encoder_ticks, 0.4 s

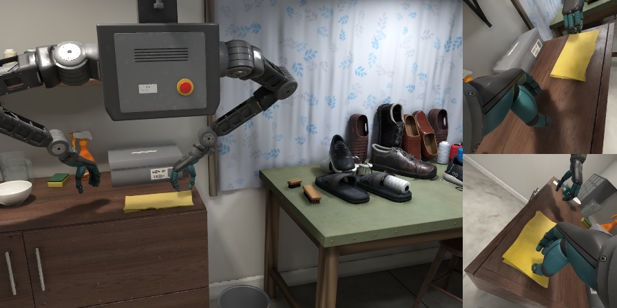R joints 64 50 -121 119 46 -23 -2, 262 -94 119, 1 -2 -100, 3 100 -2, 31, tips 15 24 124, 21 70 126, 4 70 125, -12 71 122. L joints -43 82 -15 132 14 -22 35, 260 266 160, 0 0 -100, -74 67 0, 57, tips 15 -10 124, 21 -83 125, 4 -83 125, -12 -83 121. Torso joints 518. Base. Camera -1293 112 749, 92 -24 -30, -25 -97 -1
2779,2620,670,3403,2568,1789,2021,31,15,24,124,21,70,126,4,70,125,-12,71,122,1553,2979,1879,3553,2212,1798,2442,57,15,-10,124,21,-83,125,4,-83,125,-12,-83,121,518,0,0,2048

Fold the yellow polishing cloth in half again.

2750,2599,670,3361,2559,1815,2019,31,15,24,124,21,69,125,4,70,125,-12,71,122,1554,2978,1878,3553,2212,1797,2441,58,15,-10,124,21,-83,125,4,-82,125,-12,-83,121,518,0,0,2048
